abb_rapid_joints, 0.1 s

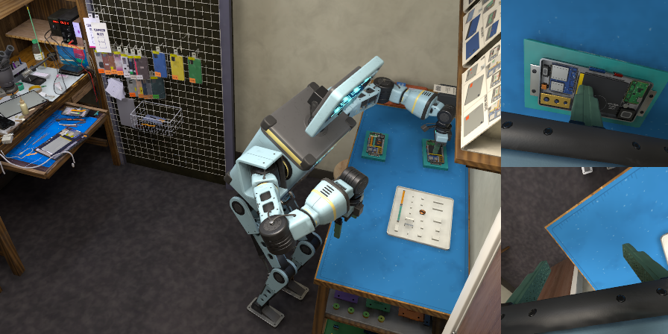R joints 129 51 -77 124 -71 103 -104, 388 -213 1057, 0 0 -100, 0 100 0, 110. L joints 98 85 -75 85 89 -86 25, 427 608 889, 0 -1 -100, -41 91 -1, 0. Torso joints 398. Base. Camera 850 -1358 2329, -47 60 -65, 79 61 0
T_ROB_R: MoveAbsJ [129.3,51.3,-77.4,124.3,-71.1,103.5,-103.9], vmax, fine, tool0;
T_ROB_R: g_MoveTo 110.0;
T_ROB_L: MoveAbsJ [98.5,85.1,-75.0,85.4,89.3,-86.1,24.6], vmax, fine, tool0;
T_ROB_L: g_MoveTo 0.0;
Set_torso [398.2];
Set_base [0.0,0.0,0.0];

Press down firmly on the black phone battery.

T_ROB_R: MoveAbsJ [129.4,51.2,-77.4,124.3,-71.1,103.5,-103.9], vmax, fine, tool0;
T_ROB_L: MoveAbsJ [98.4,85.0,-74.9,85.2,89.3,-86.3,24.5], vmax, fine, tool0;
T_ROB_L: g_MoveTo 0.4;
Set_base [-0.1,0.0,0.0];
